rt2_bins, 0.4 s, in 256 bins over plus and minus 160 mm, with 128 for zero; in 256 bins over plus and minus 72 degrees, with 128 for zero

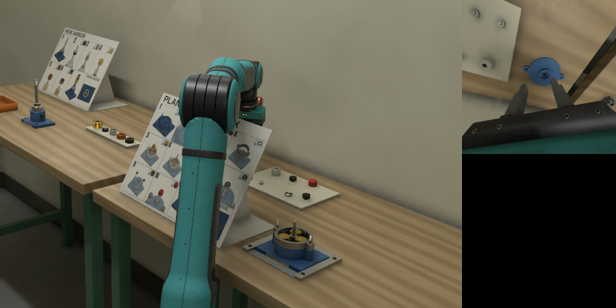R 773 -286 81, 12 -7 -99, 43 90 -1, 46. Base. Camera -1027 165 696, 92 -21 -33, -20 -98 5

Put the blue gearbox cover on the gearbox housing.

0 132 129 116 128 128 128 147 128 128 128
